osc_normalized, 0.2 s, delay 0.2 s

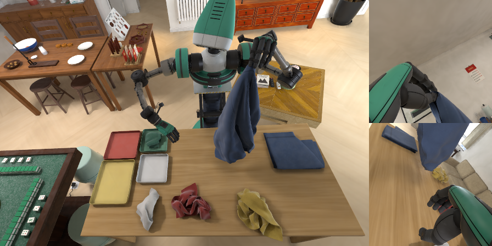R 458 -281 193, 9 15 -99, 49 85 17, 48, tips 15 15 124, 21 78 126, 4 79 125, -12 79 121, -28 80 110. L 524 78 721, 84 -39 -38, -34 16 -93, 0, tips 15 -41 125, 20 -53 126, 4 -50 126, -13 -47 121, -28 -49 109. Base. Camera 1068 -118 1108, -61 -8 -79, -1 100 -9

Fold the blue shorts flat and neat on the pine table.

[0.000, 0.000, 0.000, 0.000, 0.000, 0.000, 0.00, 0.000, 0.000, 0.000, 0.000, 0.000, 0.000, 0.000, 0.000, 0.000, 0.000, 0.000, 0.000, 0.000, 0.000, 0.000, 0.000, 0.000, 0.000, 0.000, 0.000, 0.000, 1.00, 0.000, 0.000, 0.000, 0.000, 0.000, 0.000, 0.000, 0.000, 0.000, 0.000, 0.000, 0.000, 0.000, 0.000, 0.000, 0.000, 0.000, 0.000]
